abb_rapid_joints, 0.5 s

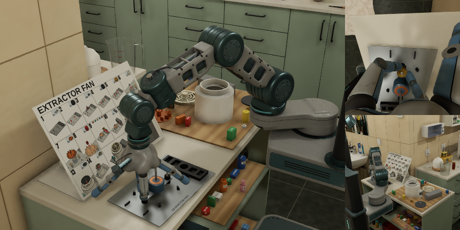R joints -37 -28 43 76 0 61 112, 391 528 46, 0 0 -100, 69 -73 0, 17, tips 0 -14 155, 129 0 133, 0 22 159, -125 0 136. Torso joints 519. Base. Camera -176 1286 797, 46 -75 -47, -86 -51 -1
MoveAbsJ [-36.7,-28.4,43.1,76.4,-0.4,60.6,112.1], vmax, fine, tool0;
g_MoveTo 17.2;
Set_thumb [0.0,-14.3,155.5];
Set_index [128.7,0.0,133.4];
Set_middle [0.0,21.9,158.7];
Set_ring [-125.2,0.0,136.5];
Set_torso [519.4];
Set_base [0.0,0.0,0.0];

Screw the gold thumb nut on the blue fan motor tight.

MoveAbsJ [-37.5,-27.3,42.8,77.2,0.2,60.6,119.6], vmax, fine, tool0;
g_MoveTo 2.1;
Set_thumb [0.0,-3.6,149.8];
Set_middle [0.0,10.3,153.7];
Set_ring [-125.6,0.0,136.1];
